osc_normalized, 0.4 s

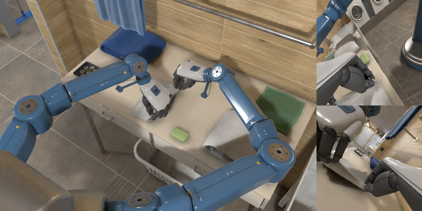R 775 -504 937, 28 27 -92, 65 65 39, 0, tips 20 57 178, 29 75 179, 5 72 179, -17 70 173, -39 73 155. L 626 -351 936, 12 12 -99, 70 69 17, 0, tips 20 -56 177, 31 -73 179, 5 -72 178, -18 -70 173, -39 -73 155. Camera -200 -312 2051, 62 -5 -79, -16 -98 -7

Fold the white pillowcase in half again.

[-0.178, -0.185, -0.115, -0.124, 0.118, -0.017, 1.00, 0.000, 0.000, 0.000, 0.000, 0.000, 0.000, 0.000, 0.000, 0.000, 0.000, 0.000, 0.000, 0.000, 0.000, 0.000, -0.175, -0.179, -0.116, -0.087, 0.083, -0.012, 1.00, 0.000, 0.000, 0.000, 0.000, 0.000, 0.000, 0.000, 0.000, 0.000, 0.000, 0.000, 0.000, 0.000, 0.000, 0.000]
